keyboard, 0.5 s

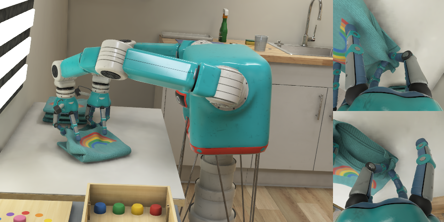R -205 545 1634, -6 100 -2, 89 6 45, 0, tips 0 -8 120, 75 0 122, 0 5 119, -83 0 119. L -296 546 1548, 4 100 3, -77 5 -63, 1, tips 0 8 120, 82 0 119, 0 -7 119, -75 0 122. Base. Camera 1343, 2 28 96, 100 -8 0

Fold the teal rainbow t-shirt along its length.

R> d2 r36 s11 k3 j6 L> d10 r37 s4 i4 l5 x1
